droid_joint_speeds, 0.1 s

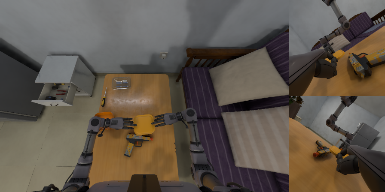R joints -8 12 105 78 -101 -84, 285 -134 216, -14 45 -88, -14 87 47, 22, tips 28 81 93, 25 101 126, 5 135 117, -16 101 123, -40 102 103. L joints -18 17 113 81 -88 -81, 260 138 216, -6 -47 -88, -2 88 -47, 22, tips 28 -81 94, 25 -101 126, 5 -134 117, -15 -100 123, -40 -102 103. Torso joints 200. Base. Head 0 69. Camera 216 0 989, 36 0 -93, 0 -100 0

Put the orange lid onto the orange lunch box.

[-0.01, -0.03, 0.01, -0.02, -0.01, 0.00, 0.77, 0.000, 0.000, 0.000, 0.000, 0.000, 0.000, 0.000, 0.000, 0.000, 0.000, 0.000, 0.000, 0.000, 0.000, 0.000, -0.01, 0.04, 0.00, 0.03, 0.02, 0.00, 0.78, 0.000, 0.000, 0.000, 0.000, 0.000, 0.011, 0.000, 0.000, 0.000, 0.000, 0.000, 0.000, 0.000, 0.000, 0.000, 0.000, -0.006, 0.022, 0.00, 0.00, 0.00]
